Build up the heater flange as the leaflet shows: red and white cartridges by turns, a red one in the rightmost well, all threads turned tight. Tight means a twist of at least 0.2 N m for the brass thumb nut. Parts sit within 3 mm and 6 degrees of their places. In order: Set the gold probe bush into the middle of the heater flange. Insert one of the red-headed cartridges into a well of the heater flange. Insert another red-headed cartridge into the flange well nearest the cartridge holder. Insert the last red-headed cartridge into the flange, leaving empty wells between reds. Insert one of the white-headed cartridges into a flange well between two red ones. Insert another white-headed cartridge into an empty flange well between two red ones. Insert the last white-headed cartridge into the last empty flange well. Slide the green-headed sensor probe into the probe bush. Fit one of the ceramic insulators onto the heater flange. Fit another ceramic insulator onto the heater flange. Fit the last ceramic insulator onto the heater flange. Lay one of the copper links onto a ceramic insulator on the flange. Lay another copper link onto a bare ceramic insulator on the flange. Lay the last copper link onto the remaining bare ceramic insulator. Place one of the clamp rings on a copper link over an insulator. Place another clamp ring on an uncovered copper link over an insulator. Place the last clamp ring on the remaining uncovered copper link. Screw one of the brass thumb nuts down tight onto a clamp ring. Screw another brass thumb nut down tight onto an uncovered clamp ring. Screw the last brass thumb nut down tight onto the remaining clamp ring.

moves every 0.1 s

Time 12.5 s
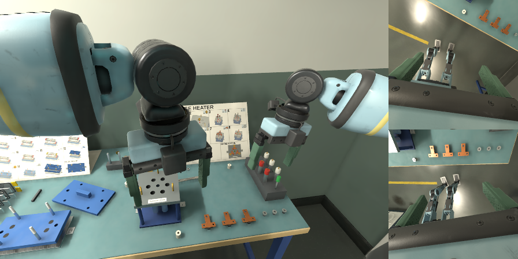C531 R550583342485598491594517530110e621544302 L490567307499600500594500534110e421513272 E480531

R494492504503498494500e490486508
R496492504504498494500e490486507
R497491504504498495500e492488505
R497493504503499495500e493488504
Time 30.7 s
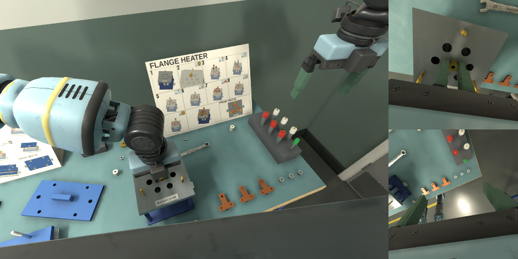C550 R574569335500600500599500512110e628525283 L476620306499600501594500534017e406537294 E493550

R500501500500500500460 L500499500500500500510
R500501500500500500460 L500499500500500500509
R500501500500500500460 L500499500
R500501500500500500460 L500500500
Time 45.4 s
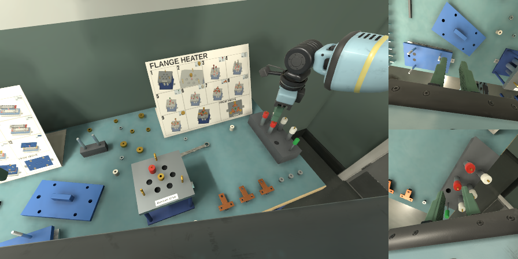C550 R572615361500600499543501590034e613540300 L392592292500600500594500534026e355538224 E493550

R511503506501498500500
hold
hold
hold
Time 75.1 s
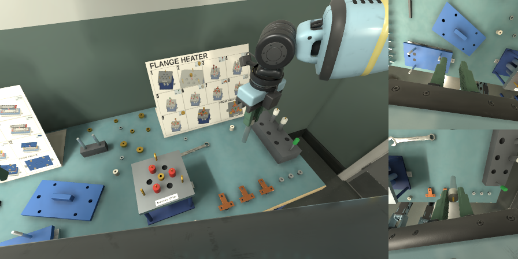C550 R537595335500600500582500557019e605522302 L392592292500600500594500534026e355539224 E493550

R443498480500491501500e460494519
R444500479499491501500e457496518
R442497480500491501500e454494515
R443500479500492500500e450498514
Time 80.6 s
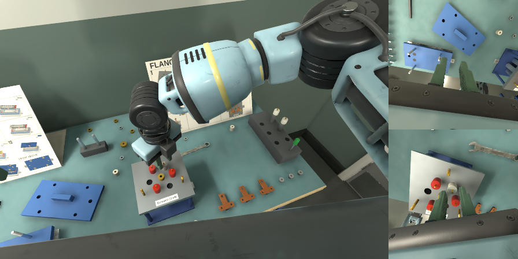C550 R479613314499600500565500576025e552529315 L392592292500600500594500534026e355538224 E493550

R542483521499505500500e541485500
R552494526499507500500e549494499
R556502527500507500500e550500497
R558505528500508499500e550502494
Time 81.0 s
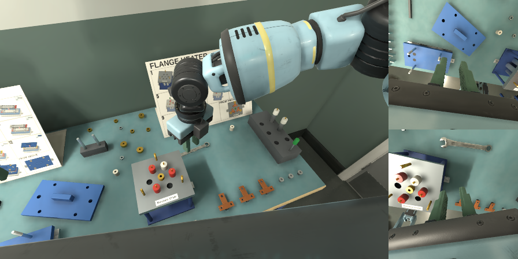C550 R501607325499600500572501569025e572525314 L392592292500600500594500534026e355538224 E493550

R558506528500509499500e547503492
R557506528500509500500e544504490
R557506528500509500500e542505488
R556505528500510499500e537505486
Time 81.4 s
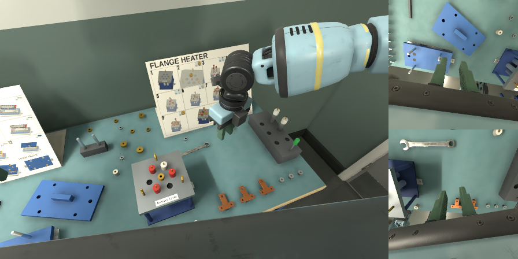C550 R526609337499600500581501559025e593526310 L392592292500600500594500534026e355538224 E493550

R557505527500510499500e533506486
R557506527500509499500e531507486
R557507527500509500500e527509487
R557505528500509500500e523508487
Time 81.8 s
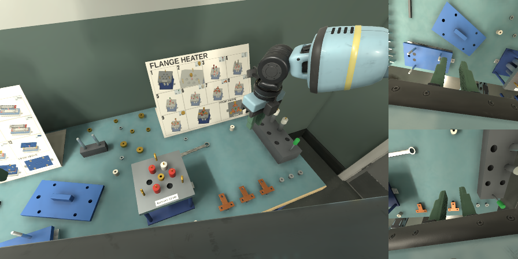C550 R551612349499600500588501547025e607530304 L392592291500600500594500534026e355538224 E493550

R557504528500508500500e518507489
R556506527500507499500
R553505526501506499500
R548505524501505500500
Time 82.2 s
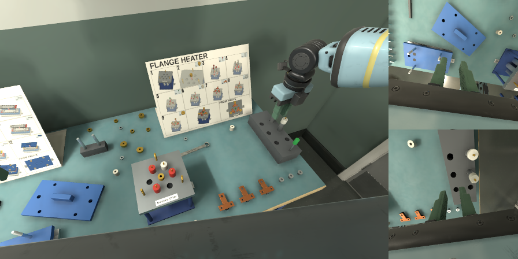C550 R576614361500600500593501537025e613534300 L392592292500600500594500534026e355538224 E493550

R533503516500503500500
R515502507
hold
hold
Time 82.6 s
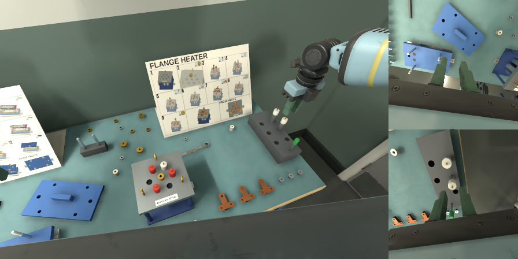C550 R585615366499600500594501534025e614536299 L392592292500600500594500534026e355538224 E493550

hold
hold
R499510500500500500509e497501502
R498520500
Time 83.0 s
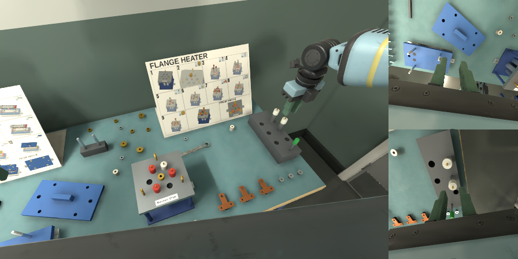C550 R585616366499600500594501534025e614536300 L392592292500600500594500534026e355538224 E493550

R499525499
R500523500
R500517500
R500510500
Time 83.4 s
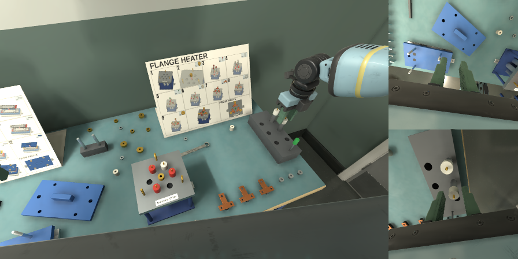C550 R584627366499600500594501534034e612541301 L392592292500600500594500534026e355538224 E493550

R500504500
hold
R500501500
hold
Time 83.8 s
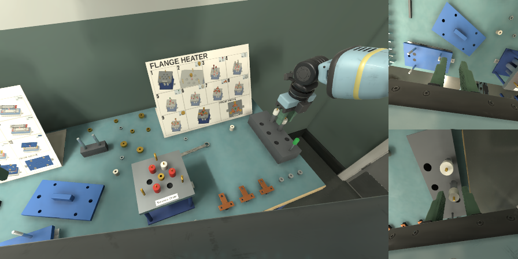C550 R584628366499600500594501534034e612542302 L392592292500600500594500534026e355538224 E493550

R500500500
hold
R500500500501500499466
R500500500
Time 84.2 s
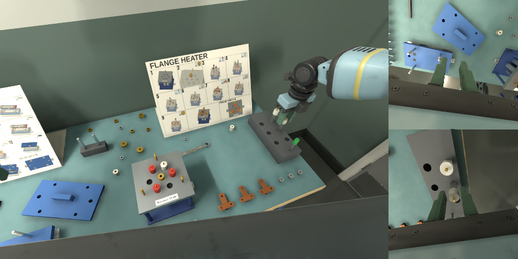C550 R584628366500600501594499534021e612541301 L392592292500600500594500534026e355538224 E493550

R500500500500500500500
hold
R500491500
R500477500
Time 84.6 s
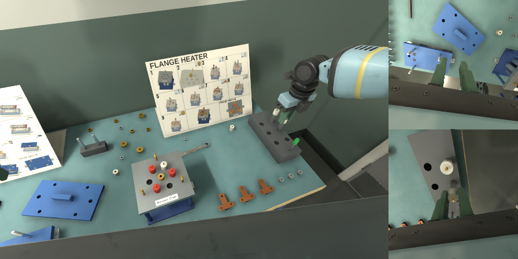C550 R584627366500600500594500534019e612541301 L392592292500600500594500534026e355538224 E493550

R500461500e505479495
R500450499
R491448495
R478458488
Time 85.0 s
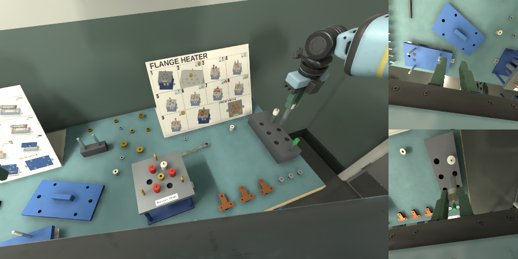C550 R581605364500600501594500534019e615532298 L392592292500600500594500534026e355538224 E493550

R464470481e498482498
R454481476e493484502
R448488473e489486505
R446491471e486488507
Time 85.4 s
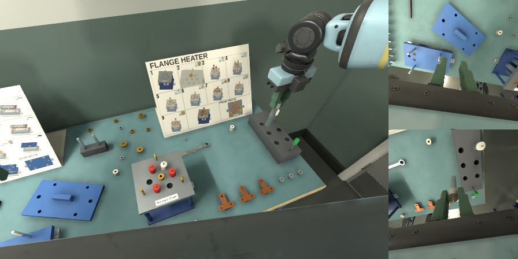C550 R561597353501600500594499534019e613524298 L392592292500600500594500534026e355538224 E493550

R446492471e483489509
R446492472e479489511
R446493471e475489512
R446491471e471488512
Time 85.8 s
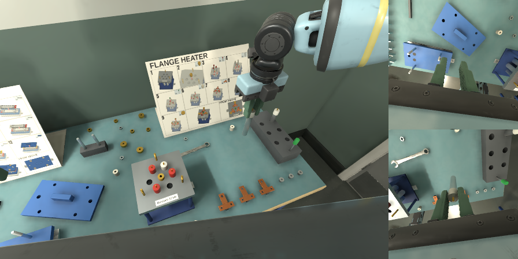C550 R538593340501600500594499534019e603519303 L392592292500600501594500534026e355539224 E493550

R445492471499500501500e468488512
R446493471e464491513
R446492472e461490511
R446492471e458489509
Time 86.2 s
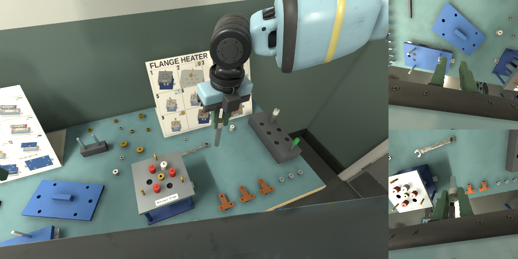C550 R517590329500600499594500534019e587515308 L392592292500600500594500534026e355538224 E493550

R447492471e456490507
R447493471e454492505
R446491472e452493502
R446492471e451494499
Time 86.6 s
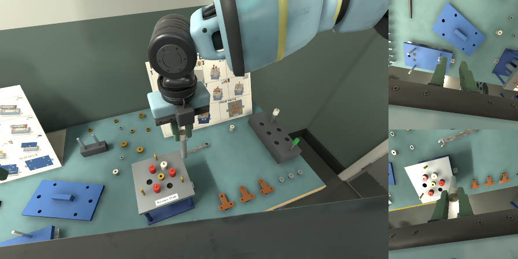C550 R490586315500600499594500534019e566511310 L392592292500600500594500534026e355538224 E493550

R447499471e450498497
R449506473e451504496
R459514478500500501500e459508496
R475522486e473512499
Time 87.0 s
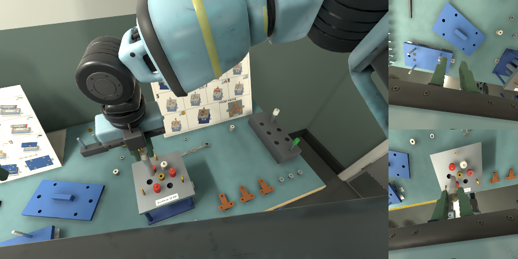C550 R471590304500600499594500534019e545512309 L392592292500600500594500534026e355538224 E493550

R489521494e486510500
R497515498
R500506500
hold
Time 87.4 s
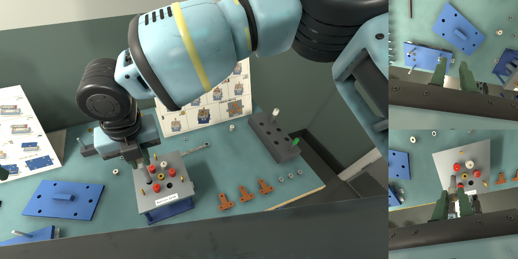C550 R469596303500600499594501534019e541515309 L392592292500600500594500534026e355538224 E493550

hold
hold
R500500500
R500502500501500500500
R500503499
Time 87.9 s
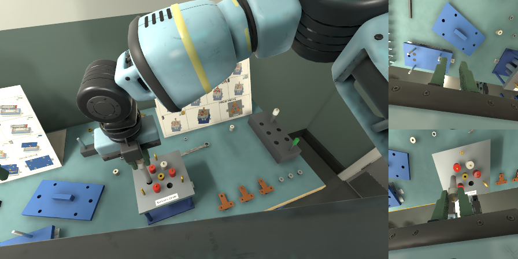C550 R469596303500600500594500534019e541515309 L392592292500600500594500534026e355538224 E493550

R500503499
R501504500
R501504500
R500504500
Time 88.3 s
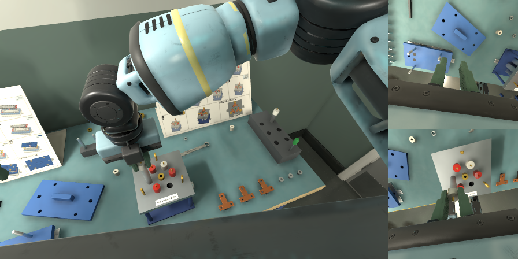C550 R469598303500600500594500534019e540516309 L392592292500600500594500534026e355538224 E493550

R500504500
R500503500
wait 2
R500509501
R500517501
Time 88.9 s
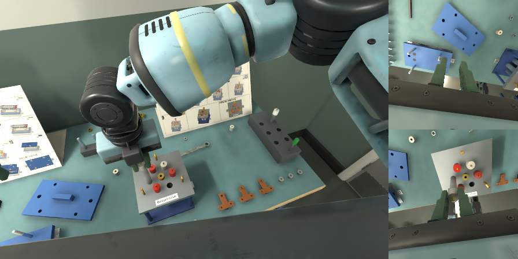C550 R469599303500600500594500534019e540517310 L392592292500600500594500534026e355538224 E493550

R501525500
R501529500
R501531500e493514502
R500532500e492515502
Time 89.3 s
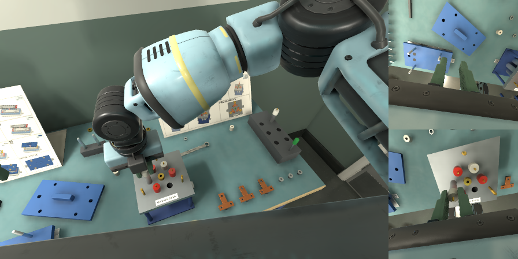C550 R469609303499600500594501534019e538522311 L392592292500600500594500534026e355538224 E493550

R500531499e493517502
R501530499e494517502
R501527499e495515501
R500523499e495513501
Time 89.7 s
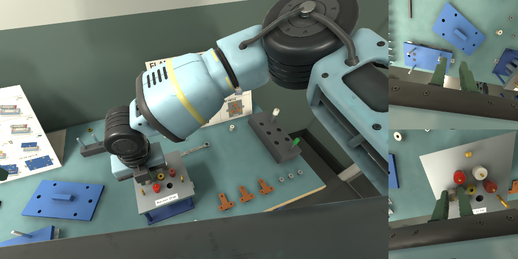C550 R469619303500600500594500534019e536528311 L392592292500600500594500534026e355538224 E493550

R500514500
R500512500
hold
hold
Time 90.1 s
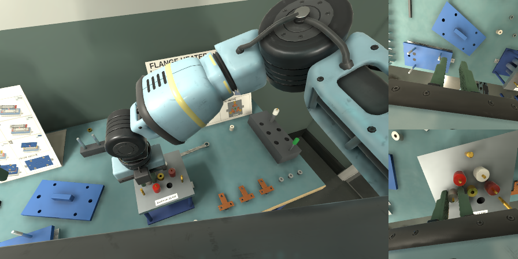C550 R469620303500600500594500534019e535528311 L392592292500600500594500534026e355538224 E493550

R500506500
R500501500
R500499500
R500498500
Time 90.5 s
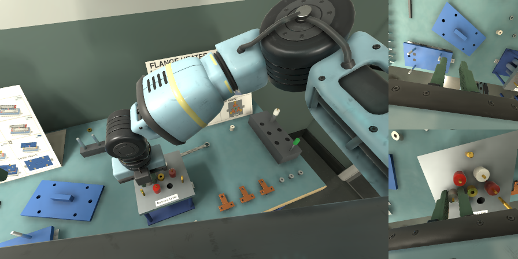C550 R469620302500600500594500534019e536528311 L392592291500600500594500534026e355538224 E493550

hold
hold
hold
R500498500500500500510
R500498500500500500506
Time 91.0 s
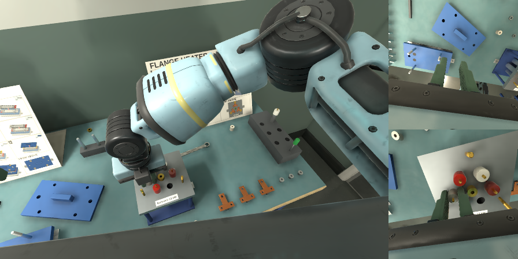C550 R469620302500600500594500534019e536528311 L392591292500600501594500534026e355538224 E493550

hold
hold
R501498499
R501484500
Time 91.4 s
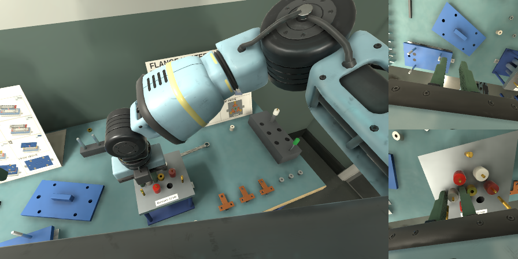C550 R469619302500600500594500534025e536528311 L392592292500600500594500534026e355538224 E493550

R504469503
R518468511499501500500e524479502
R533476521499502500500e536481504
R544488530500503500500
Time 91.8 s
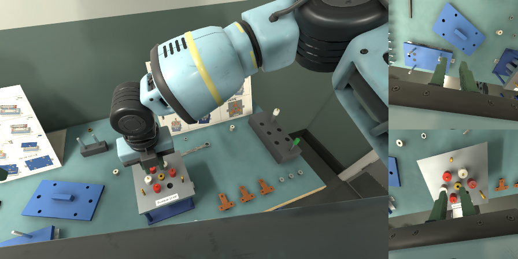C550 R476607307499600500595501532025e546520312 L392592292500600500594500534026e355538224 E493550

R551498535500503500500
R554504536500503499500
R554505536500504499500e548502501
R554505536500504499500e545503498
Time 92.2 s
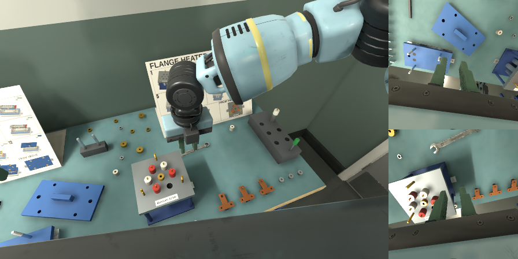C550 R499607323500600500596500527025e568520313 L392592292500600500594500534026e355538224 E493550

R554505536500504500500e544504495
R553505536500504500500e541505493
R554506535500504499500e537507493
R554506535500505499500e534509492
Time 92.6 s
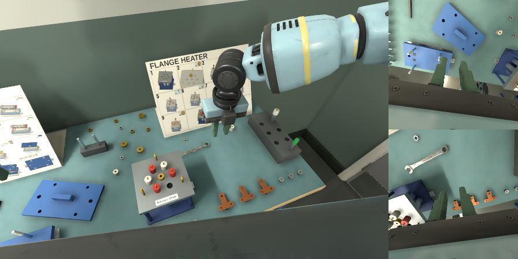C550 R523610339500600500598500522025e586522311 L392592292500600500594500534026e355538224 E493550

R552504536500505500500e529508492
R553503536501504500500
R554506535500504499500
R552504536500504499500e520519494
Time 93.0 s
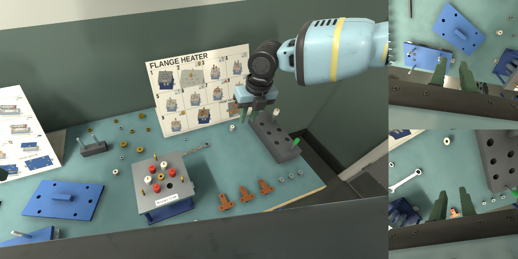C550 R546612355500600500599500515025e599527307 L392592292500600500594500534026e355538224 E493550

R552505535500503500500
R554506535501503500500
R552505535501503499500
R547504532500503499500
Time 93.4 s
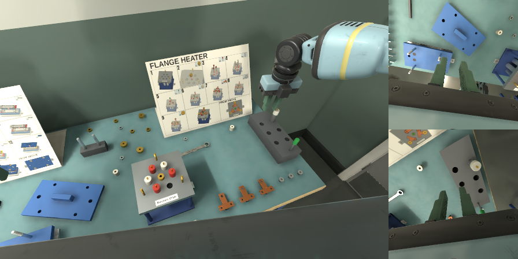C550 R570614370500600500599500510025e604535306 L392592292500600500594500534026e355538224 E493550

R538503526e493510505
R522502515
R506500505
hold
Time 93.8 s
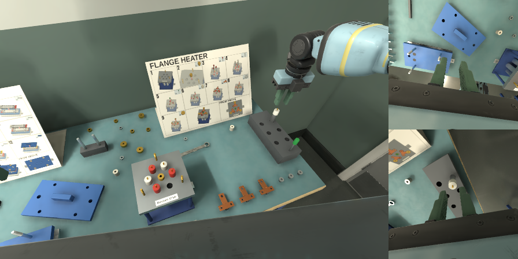C550 R581615378500600500600500509025e602538307 L392592292500600500594500534026e355538224 E493550

hold
hold
hold
R499511500500500500509
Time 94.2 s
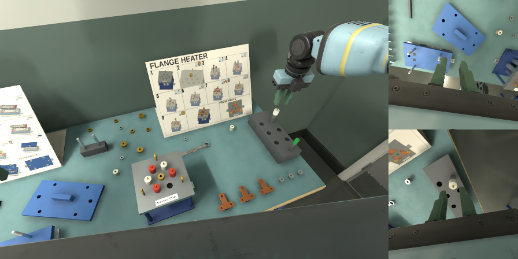C550 R580615378500600500600500509025e602538307 L392592292500600500594500534026e355538224 E493550

R499522500
R500527500
R500523501
R500517500
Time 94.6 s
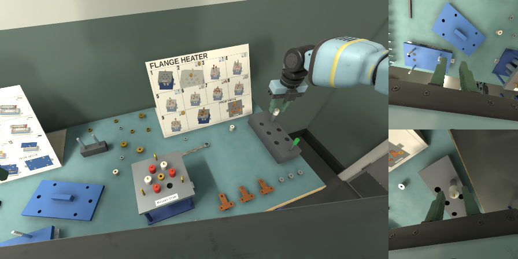C550 R580626378500600500600500508034e600544308 L392592292500600500594500534026e355538224 E493550

R500511500
hold
hold
R500500500
hold
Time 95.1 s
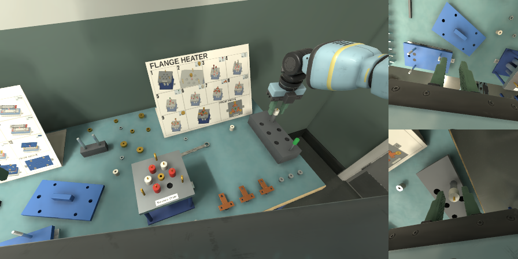C550 R580628378500600500600500508034e600545309 L392592292500600500594500534026e355538224 E493550

R500500500500500500466
hold
hold
hold
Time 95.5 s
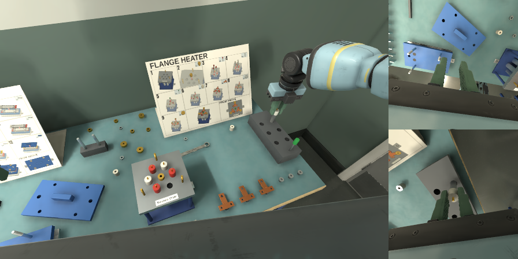C550 R580628378500600500600500508019e600545309 L392592292500600500594500534026e355538224 E493550

R500498500
R500485500
R500468500e506480497
R500453500500501500500e506472496
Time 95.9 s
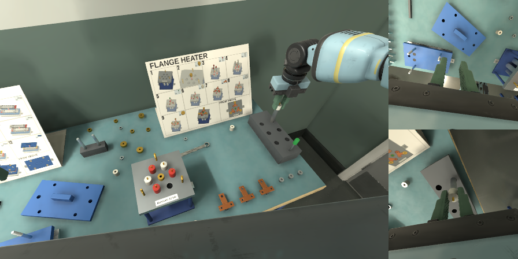C550 R580618378500600500600500508019e601541308 L392592292500600500594500534026e355538224 E493550

R498446498500502500500e507471494
R489450491500503500500e509472492
R479464483499504500500e508477491
R467478474499506500500e507481492
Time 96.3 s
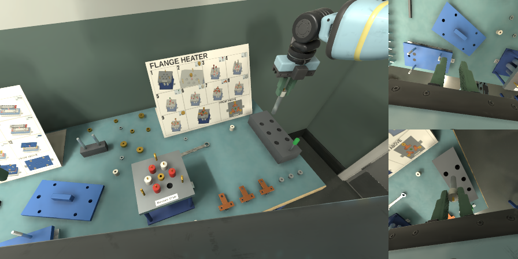C550 R574599372500600500600500503019e605529305 L392592292500600500594500534026e355539224 E493550

R457486467500508500500e505483493
R453492462500510500500e501485496
R452491462500511501500e496485498
R452493462499511501500e491486501
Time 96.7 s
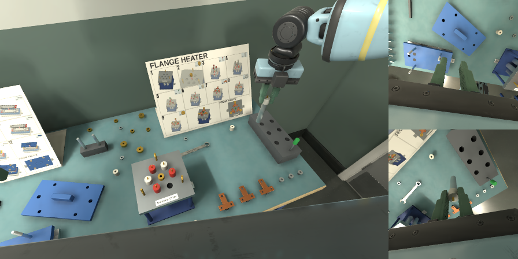C550 R553595356500600500599500488019e605522303 L392592292500600501594500534026e355539224 E493550

R451492463500511501500e487486503
R452494462499512500500e483487505
R452490463500512500500e480485505
R452492462500512500500e476485506
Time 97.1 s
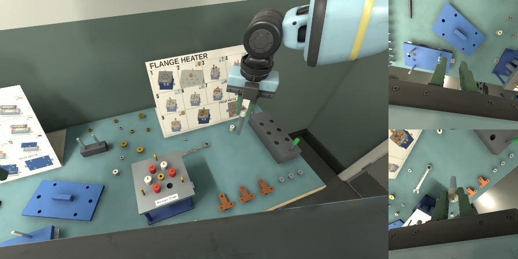C550 R532592339501600500596499471019e598516304 L392592292500600500594500534026e355538224 E493550

R452492462500513501500e471484506
R451491463499513501500
R452492463499512500500
R452492463500511500500
